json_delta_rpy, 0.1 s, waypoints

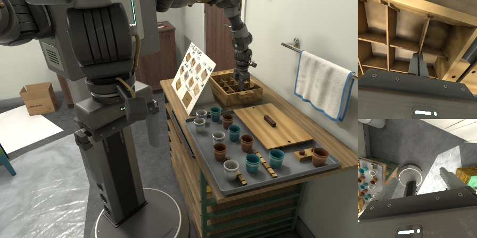R 544 -275 431, 0 0 -100, 0 -100 0, 110. L 148 725 51, 0 0 -100, 86 -52 0, 2. Base. Camera 863 -449 718, -62 58 -53, 71 70 -7

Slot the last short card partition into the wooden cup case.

{"right": {"position": {"x": -0.4, "y": 0.1, "z": -0.7}}, "left": {"position": {"x": 0.6, "y": -0.5, "z": -0.5}, "grip": 0.14}, "base": {"forward": 0.0, "left": 0.0, "turn_left": -0.1}}
